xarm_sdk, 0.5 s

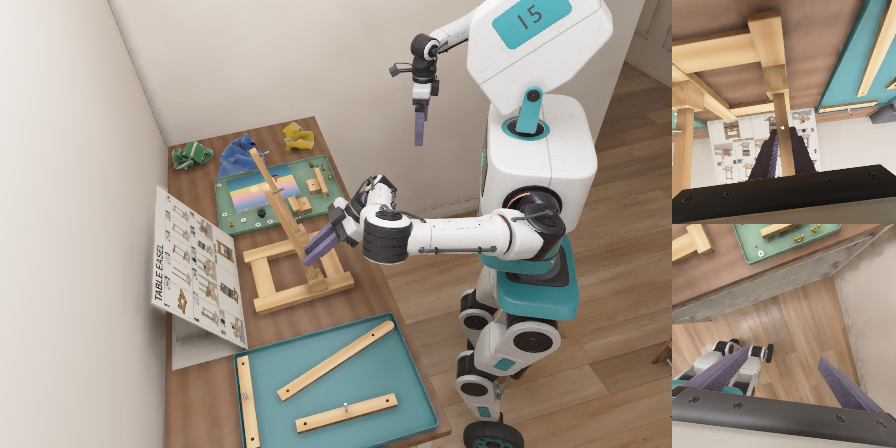R 321 -302 230, 0 0 -100, 0 -100 0, 128. L 559 201 153, 69 40 -60, -50 87 0, 21. Base. Camera 225 964 1042, 22 -69 -69, -97 -23 -9
right.set_servo_cartesian([321.4, -302.2, 230.0, -180.0, 0.0, -0.1])
right.set_gripper_position(850)
left.set_servo_cartesian([558.9, 201.1, 152.9, 179.6, 53.2, -150.4])
left.set_gripper_position(140)
base.move(0.0, 0.0, 0.0)

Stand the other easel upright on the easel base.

right.set_servo_cartesian([321.5, -302.0, 230.0, -180.0, 0.0, -0.1])
left.set_servo_cartesian([555.0, 199.6, 138.2, 179.5, 53.3, -150.5])
left.set_gripper_position(0)
